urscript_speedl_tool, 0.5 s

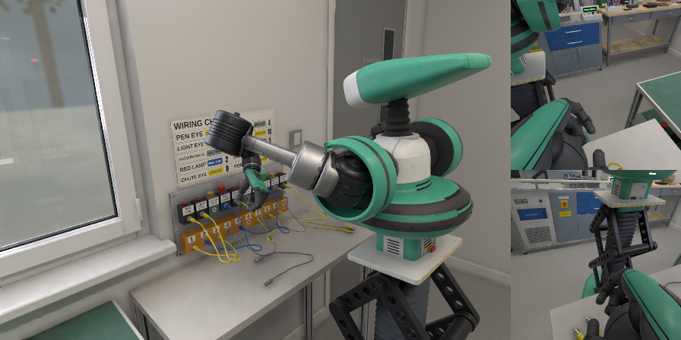R 376 525 1317, 53 85 1, 2 0 -100, 11, tips 17 28 106, 17 66 108, 7 43 74, -10 40 66, -21 39 60. L -56 387 929, -45 84 -29, -65 -9 75, 13, tips 18 -27 106, 17 -67 107, 7 -43 74, -10 -40 66, -21 -39 59. Base. Camera 666, -1 27 96, 100 5 0

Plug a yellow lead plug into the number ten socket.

speedl(in_tool([-0.024, -0.002, 0.088, -0.27, 0.01, 0.45]), a=5) # right
rq_move(224) # right
set_thumb([0.000, 0.000, 0.000]) # right
set_index([0.000, 0.000, 0.000]) # right
set_middle([0.000, 0.000, 0.000]) # right
set_ring([0.000, 0.000, 0.000]) # right
set_little([0.000, 0.000, 0.000]) # right
speedl(in_tool([0.000, 0.000, 0.000, 0.00, 0.00, 0.00]), a=5) # left
rq_move(221) # left
set_thumb([0.000, 0.000, 0.000]) # left
set_index([0.000, 0.000, 0.000]) # left
set_middle([0.000, 0.000, 0.000]) # left
set_ring([0.000, 0.000, 0.000]) # left
set_little([0.000, 0.000, 0.000]) # left
set_base([0.000, 0.000, 0.000])
